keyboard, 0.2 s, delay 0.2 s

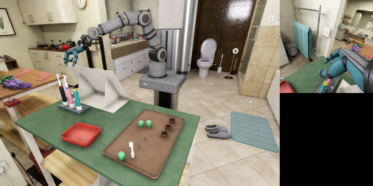R -391 187 785, -11 83 -54, -99 -4 14, 15, tips 13 20 104, 13 59 105, 6 36 63. Base. Camera 507, -2 43 90, 100 4 0

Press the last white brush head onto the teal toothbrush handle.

> d33 f12 s32 q8
